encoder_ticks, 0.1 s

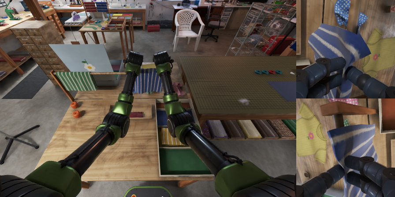R joints -14 49 74 -18 -59 -163, 845 -80 388, 44 -2 -90, -90 5 -44, 0, tips 0 -10 143, 12 7 145, -12 7 145. L joints -15 49 74 -19 -59 -163, 842 76 388, 44 3 -90, 90 5 44, 0, tips 0 8 144, 12 -8 146, -12 -8 145. Torso joints 677. Base. Head 0 48. Camera 115 0 881, 67 0 -74, 0 -100 0
1888,2608,2890,1840,1376,190,0,0,-10,143,12,7,145,-12,7,145,1883,2608,2894,1834,1372,192,0,0,8,144,12,-8,146,-12,-8,145,677,0,0,2048,2047,2593

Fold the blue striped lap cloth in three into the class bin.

1888,2610,2896,1842,1365,187,0,0,-8,143,12,4,144,-12,5,145,1884,2612,2897,1838,1360,187,0,0,5,143,12,-7,145,-12,-7,145,677,0,0,2048,2045,2594
